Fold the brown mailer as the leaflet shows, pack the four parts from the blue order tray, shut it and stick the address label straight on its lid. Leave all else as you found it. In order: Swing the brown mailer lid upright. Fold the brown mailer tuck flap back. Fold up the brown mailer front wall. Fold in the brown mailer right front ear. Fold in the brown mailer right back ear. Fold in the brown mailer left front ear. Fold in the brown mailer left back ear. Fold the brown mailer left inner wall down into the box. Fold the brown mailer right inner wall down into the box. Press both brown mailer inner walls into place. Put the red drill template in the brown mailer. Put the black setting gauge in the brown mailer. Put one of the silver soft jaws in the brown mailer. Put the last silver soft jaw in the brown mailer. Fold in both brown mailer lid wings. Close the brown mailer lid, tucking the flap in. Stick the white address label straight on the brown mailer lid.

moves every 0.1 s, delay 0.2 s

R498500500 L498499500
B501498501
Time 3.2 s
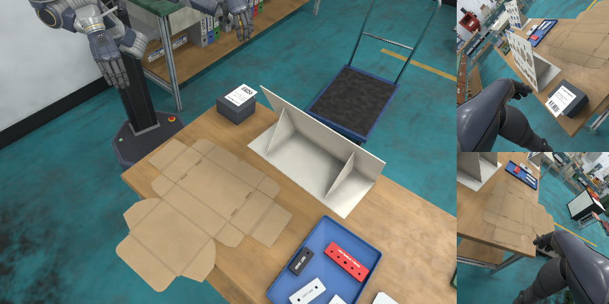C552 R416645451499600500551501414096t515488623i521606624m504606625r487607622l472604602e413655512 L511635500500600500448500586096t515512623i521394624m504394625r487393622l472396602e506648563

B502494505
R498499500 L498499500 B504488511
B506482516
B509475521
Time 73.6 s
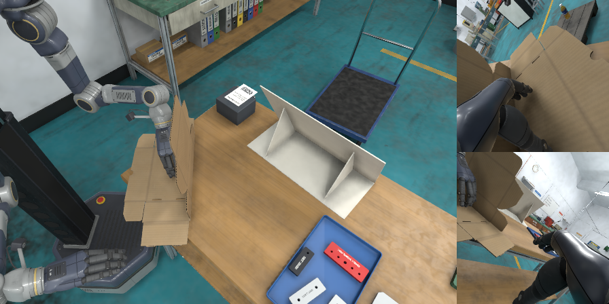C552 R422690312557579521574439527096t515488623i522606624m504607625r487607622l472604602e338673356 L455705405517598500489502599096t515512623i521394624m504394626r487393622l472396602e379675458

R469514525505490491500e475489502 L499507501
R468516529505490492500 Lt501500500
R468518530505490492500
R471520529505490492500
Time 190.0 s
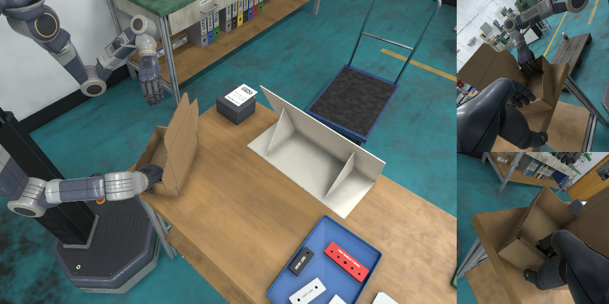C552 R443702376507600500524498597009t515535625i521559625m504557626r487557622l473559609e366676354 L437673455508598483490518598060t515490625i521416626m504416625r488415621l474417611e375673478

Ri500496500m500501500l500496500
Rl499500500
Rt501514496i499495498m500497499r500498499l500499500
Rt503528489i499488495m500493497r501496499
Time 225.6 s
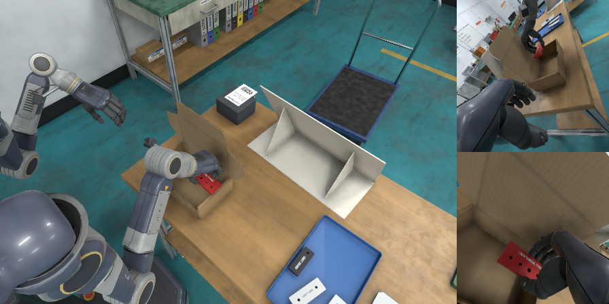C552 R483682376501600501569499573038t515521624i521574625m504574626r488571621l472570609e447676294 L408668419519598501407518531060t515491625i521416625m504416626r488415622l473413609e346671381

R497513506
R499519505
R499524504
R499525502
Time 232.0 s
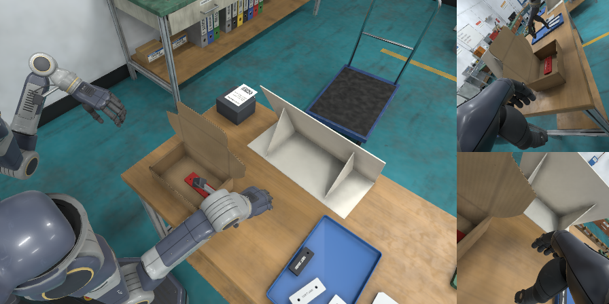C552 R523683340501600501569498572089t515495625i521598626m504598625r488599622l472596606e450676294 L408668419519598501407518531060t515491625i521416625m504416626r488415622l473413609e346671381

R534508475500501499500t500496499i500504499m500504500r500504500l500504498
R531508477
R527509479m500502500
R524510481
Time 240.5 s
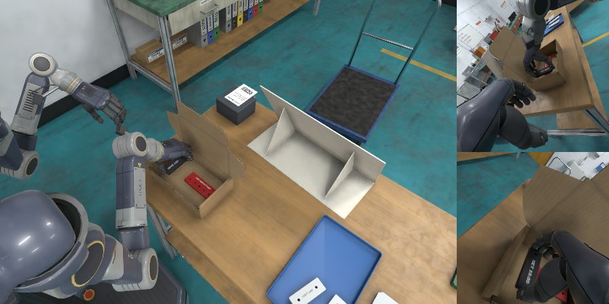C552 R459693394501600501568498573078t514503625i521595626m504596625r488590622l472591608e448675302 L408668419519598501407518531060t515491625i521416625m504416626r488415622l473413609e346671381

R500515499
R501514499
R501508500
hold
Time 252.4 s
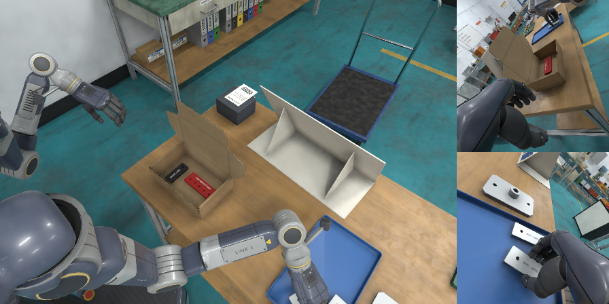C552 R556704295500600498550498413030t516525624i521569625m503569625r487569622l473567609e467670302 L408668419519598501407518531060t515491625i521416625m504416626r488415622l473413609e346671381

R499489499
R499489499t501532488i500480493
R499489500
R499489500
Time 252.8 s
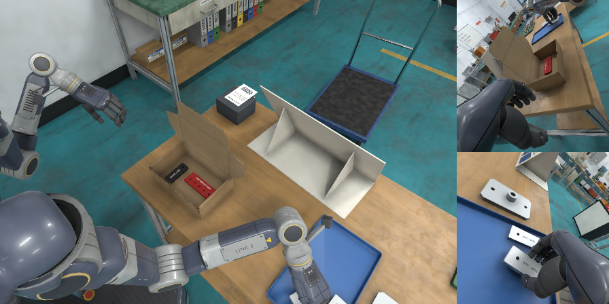C552 R556699295500600498550498413030t516525624i521569625m503570625r487569622l473567609e468670302 L408668419519598501407518531060t515491625i521416625m504416626r488415622l473413609e346671381

R499491500
hold
hold
hold
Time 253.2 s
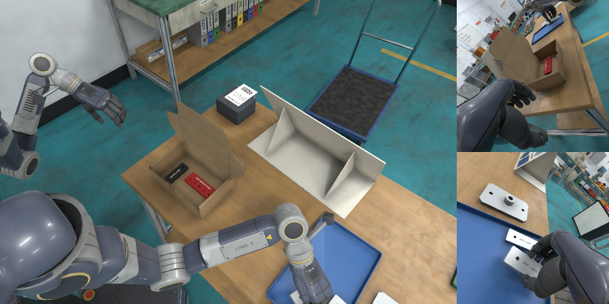C552 R556696295500600498550498413030t516524624i521569625m503569625r487569622l473567609e469670303 L408668419519598501407518531060t515491625i521416625m504416626r488415622l473413609e346671381

hold
Rt500531489i499481494m501490497
hold
R499499500
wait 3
R493492506500494500500
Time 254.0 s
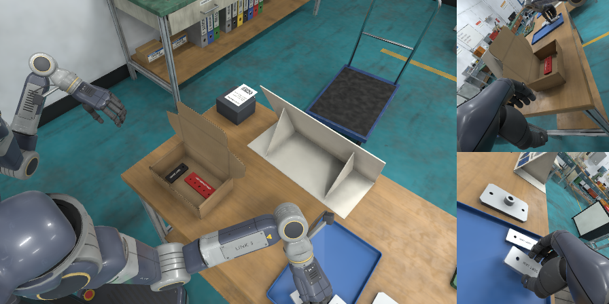C552 R556696295500600498550498413030t515524624i521569625m504569625r487569622l473567609e469670303 L408668419519598501407518531060t515491625i521416625m504416626r488415622l473413609e346671381

R487484512500488500500
R483484514500487500500
R482488514500487500500
R483491515500486500500
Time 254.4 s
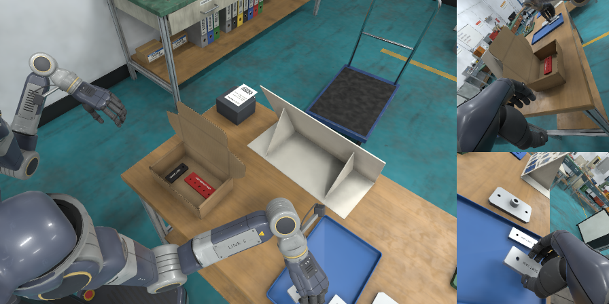C552 R552691300501600498561498421030t515524624i521569625m504569625r487569622l473567609e465671302 L408668419519598501407518531060t515491625i521416625m504416626r488415622l473413609e346671381

R484492515501486500500
R484493515501486500500
R483494515500486500500
R483494514500486500500
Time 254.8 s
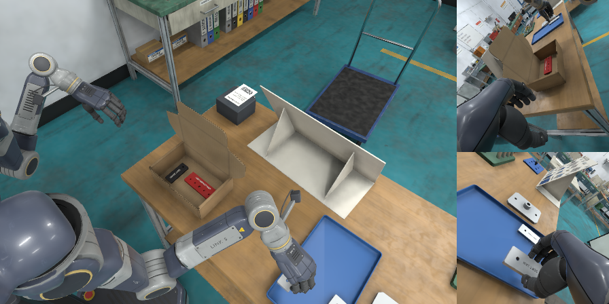C552 R545688307501600499577498436030t515524624i521569625m504569625r487569622l473567609e458674299 L408668419519598501407518531060t515491625i521416625m504416626r488415622l473413609e346671381

R484493514500486501500
R484493515500487501500
R484494515500487500500
R484495515501486500500
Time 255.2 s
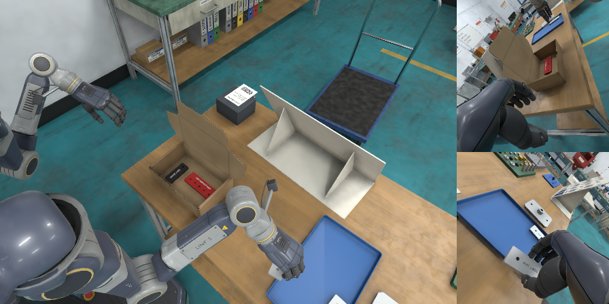C552 R538685314501600498588498453030t515524624i521569625m504569625r487569622l473567609e453675296 L408668419519598501407518531060t515491625i521416625m504416626r488415622l473413609e346671381

R484495515500486500500
R484495516500487500500
R484496516501487500500
R483496516500486500500
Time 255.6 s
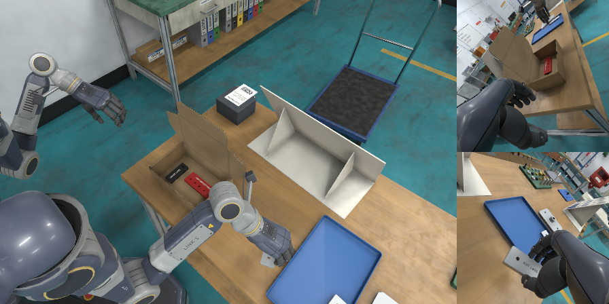C552 R531683321502600499596498473030t515524624i521569625m504569625r487569622l473567609e449676294 L408668419519598501407518531060t515491625i521416625m504416626r488415622l473413609e346671381

R482496516500486500500
R482496516501486500500
R483496516501486501500
R483496516500487500500
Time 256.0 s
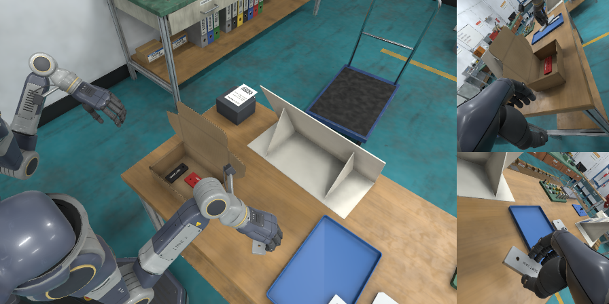C552 R523682329502600499600498494030t515524624i521569625m504569625r487569622l473567609e445676291 L408668419519598501407518531060t515491625i521416625m504416626r488415622l473413609e346671381

R482497516500487500500
R482497517500486500500
R482496517500486500500
R481497517501486501500
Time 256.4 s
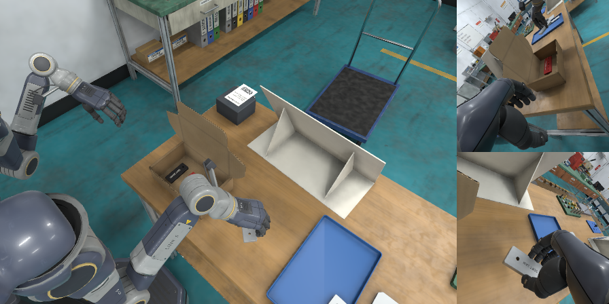C552 R516680337502600500599498515030t515524624i521569625m504569625r487569622l473567609e443676289 L408668419519598501407518531060t515491625i521416625m504416626r488415622l473413609e346671381

R481499517501487501500
R481499518500487500500
R481499519500486500500
R481499519501487500500t500530489m501490496
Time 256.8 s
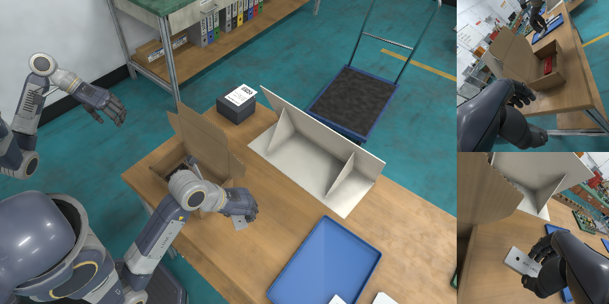C552 R508680345502600500593498536030t515524624i521569625m504569625r487569622l473567609e442676288 L408668419519598501407518531060t515491625i521416625m504416626r488415622l473413609e346671381

R480500520501488500500
R478501523500489500500
R476501527500490500500
R475501528500491500500
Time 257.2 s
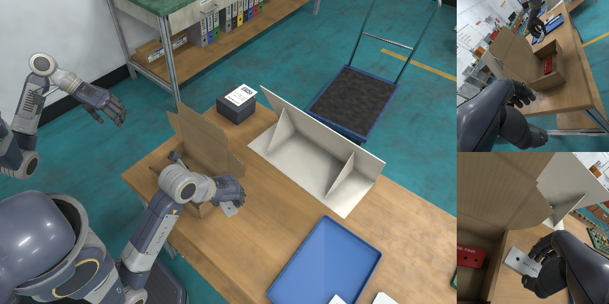C552 R499680355502600501585498553030t515524624i521569625m504569625r487569622l473567609e443676288 L408668419519598501407518531060t515491625i521416625m504416626r488415622l473413609e346671381

R474501528500491500500
R475501527501491500500t501531489r501496499
R477501525501491501500
R482502521501491501500
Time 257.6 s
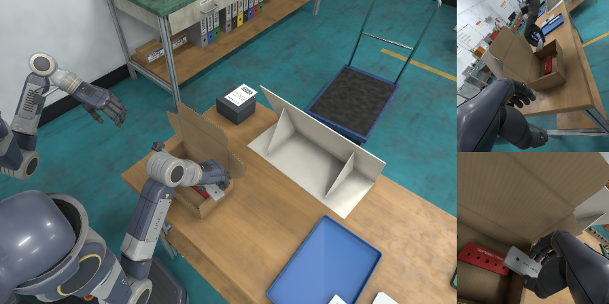C552 R488681368502600501577498564030t515524624i521569625m504569625r488569622l473567609e445676291 L408668419519598501407518531060t515491625i521416625m504416626r488415622l473413609e346671381

R487503517500491500500
R491507512
R493512509
R495519506501500500500
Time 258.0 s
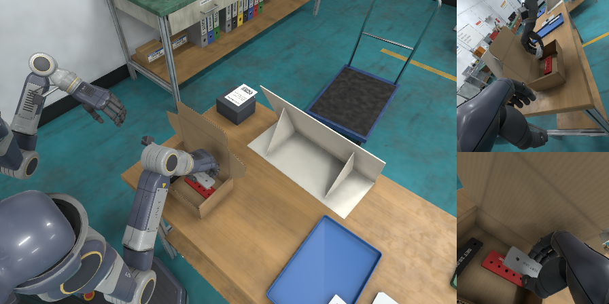C552 R482683377501600501569498573030t515524624i521569625m504569625r488570622l473567609e447676294 L408668419519598501407518531060t515491625i521416625m504416626r488415622l473413609e346671381

R497522504
R498522502
R499520501
R500518501
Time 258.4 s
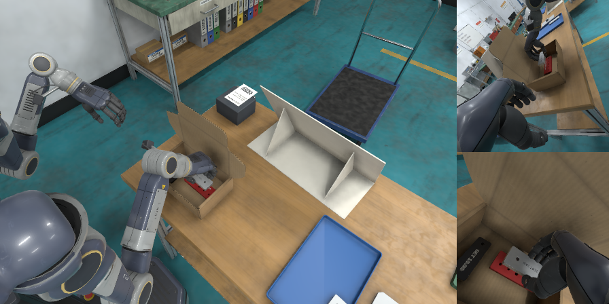C552 R480692380501600501569498573030t515524624i521569625m504569625r488570622l473567609e445676291 L408668419519598501407518531060t515491625i521416625m504416626r488415622l473413609e346671381

R501516500
R501512499
R501509498
R501507498
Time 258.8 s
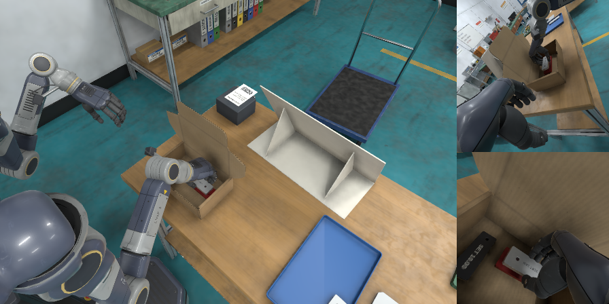C552 R481700380501600501569498573030t515524624i521569625m504569625r488570622l473567609e444676288 L408668419519598501407518531060t515491625i521416625m504416626r488415622l473413609e346671381

R500505499
hold
hold
hold
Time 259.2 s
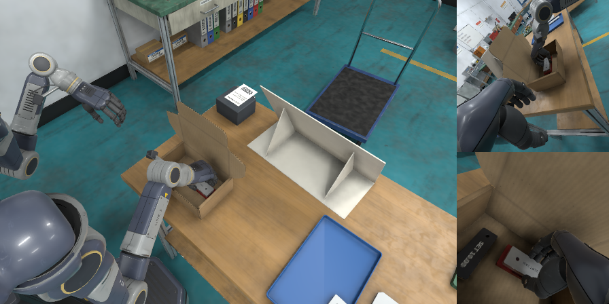C552 R481702380502600502569498572030t515524624i521569625m504569625r488570622l473567609e443676288 L408668419519598501407518531060t515491625i521416625m504416626r488415622l473413609e346671381

Rt501516496i500490498m500495498r500498500
Rt500501500i500500501m500499500r500499500
Rt500499500i500502500m500501500r500502500l500502500
Rt500498500i500503500m500503500r500503500l500503500
Rt500497500i500503500m500504500r500504500l500505500
Rt500493500i500507500m500507500r500507500l500511500
Rt500494500i500505500m500505500r500505500
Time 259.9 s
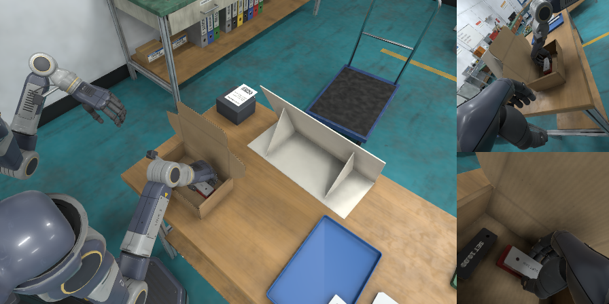C552 R481702380501600501569498573036t515522624i521572626m504572625r488572622l473569609e443676288 L408668419519598501407518531060t515491625i521416625m504416626r488415622l473413609e346671381

Rt500497500
hold
hold
hold
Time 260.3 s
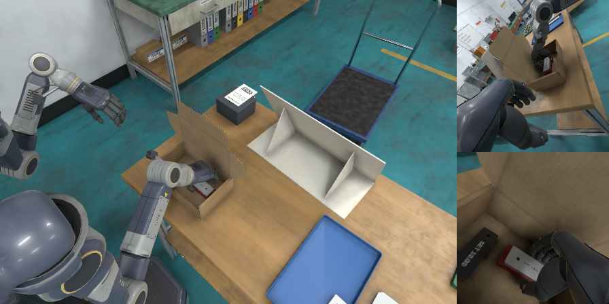C552 R481702380501600502569498573047t515516624i521577626m504578625r488578622l473579609e443676288 L408668419519598501407518531060t515491625i521416625m504416626r488415622l473413609e346671381

hold
R500493499
R500486498l499501500
R499479497
R499472496t500498500i500502500m500501500r500502500l500502500
R501463491
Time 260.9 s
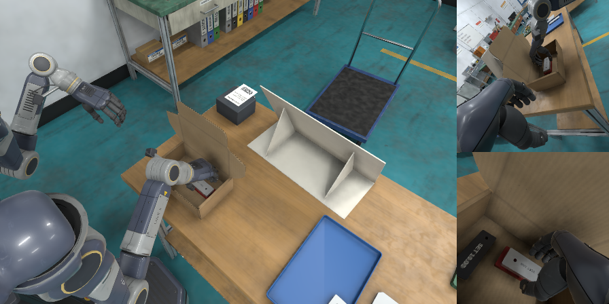C552 R481697380502600502569498572047t515516624i521577626m504578625r488578622l472580609e444676289 L408668419519598501407518531060t515491625i521416625m504416626r488415622l473413609e346671381

R505458484t500496500i500504500m500504500r500504500l500504500
R511471478t500495500i500505500m500505500r500505500l500505500
R518488474t500497500i500503500m500504500r500503500l500503500
R527497470t500493500i500507500m500507500r500507500l500504500
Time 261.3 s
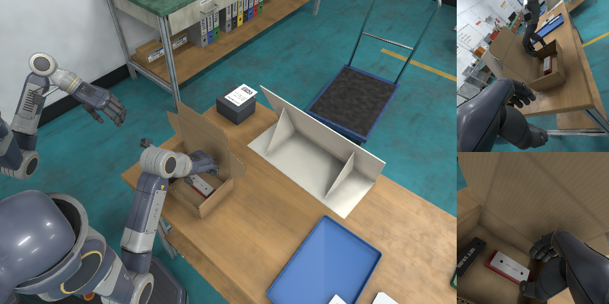C552 R483682374502600502569497573054t515513624i521581626m504581625r488582622l472584609e446676292 L408668419519598501407518531060t515491625i521416625m504416626r488415622l473413609e346671381

R533499467t500497500i500503500m500503500r500503500
R537500465t500490500i500510500m500510500r500510500l500506499
R538500464t501496500i500503500m500503500r500503500l501501500
R537500464t501490500i500510500m500510500r500510499l500508497
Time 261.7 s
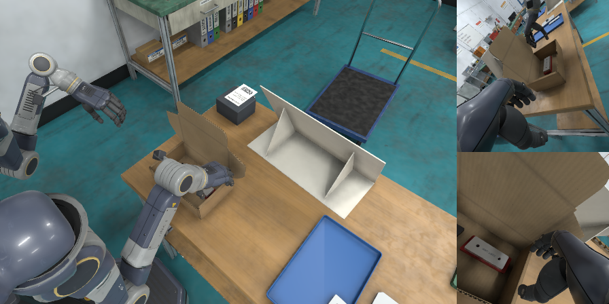C552 R497681360501600502569498573066t514507624i521588626m504588625r488588622l472590609e443676288 L408668419519598501407518531060t515491625i521416625m504416626r488415622l473413609e346671381

R535500464t500496500i500503500m500503500r500504499l500504498
R533500464499499500500t500493500i500507499m500507500r500507500l499508497
R533500464r500504500
R534502464t500495500i500505500m500505500r500505500l500504498
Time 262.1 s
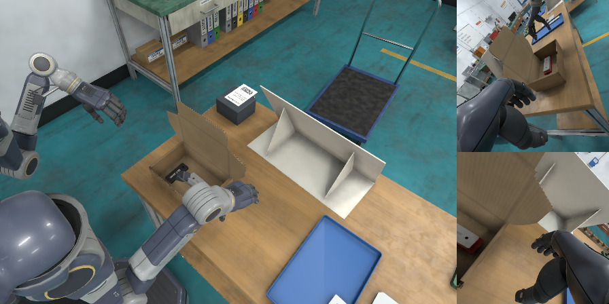C552 R512681344501600501568498573083t515498624i521595626m504595625r488596621l473596606e444676290 L408668419519598501407518531060t515491625i521416625m504416626r488415622l473413609e346671381

R534504464i500503500m500504500l500502499
R533505464500499500500t500497500i500502500r500503500l500502499
R532506464t500497500i500502500m500503500r500503500l500503499
R532505465
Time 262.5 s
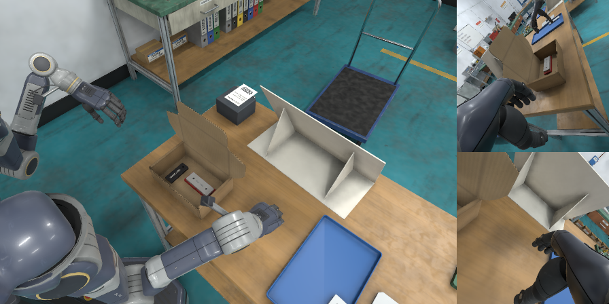C552 R527683328501600501567499574094t515493624i521601625m504601625r488601622l472601604e450676293 L408668419519598501407518531060t515491625i521416625m504416626r488415622l473413609e346671381

R532505466t500498500i500502500m500503500r500503500l500502499
R532505467499499500500
R531505467t500498499i500502499m500503500r500503500l499503498
R528505469i500503499
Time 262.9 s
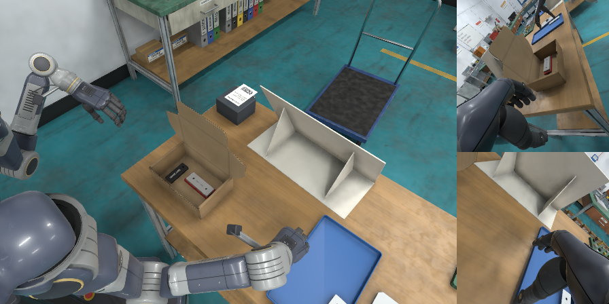C552 R541685312500600501567499575096t515490624i521602625m504604626r488605622l472603603e461673294 L408668419519598501407518531060t515491625i521416625m504416626r488415622l473413609e346671381

R525506471500500499500
R523506474t500499500
R521507476
R520510478
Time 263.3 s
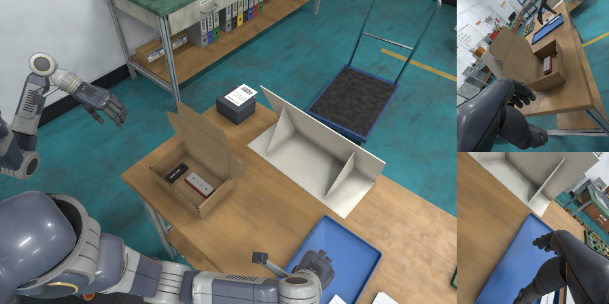C552 R553688299501600501566499575096t515488623i521605625m504606626r487607622l472601604e472670293 L408668419519598501407518531060t515491625i521416625m504416626r488415622l473413609e346671381

R520511479
R519511481
R517512482
R515513483
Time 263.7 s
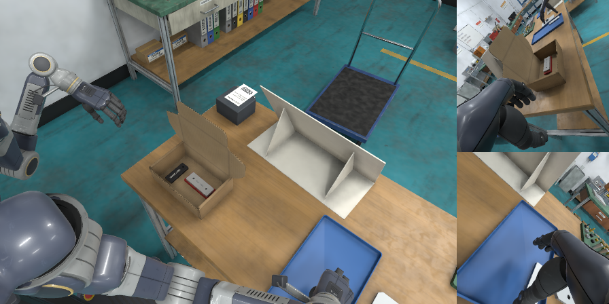C552 R562693290500600501566499575096t515488623i521605624m504606626r487607622l472601604e479666290 L408668419519598501407518531060t515491625i521416625m504416626r488415622l473413609e346671381

R513513485
R507508491
hold
R499499500
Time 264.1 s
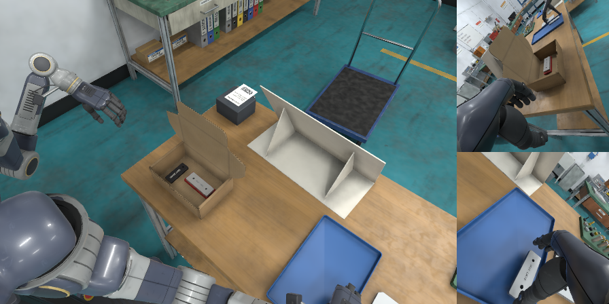C552 R568699284501600501566499575096t515488623i521605624m504606626r487607622l472601604e483664287 L408668419519598501407518531060t515491625i521416625m504416626r488415622l473413609e346671381

hold
R499500500
R499503500
R499507500
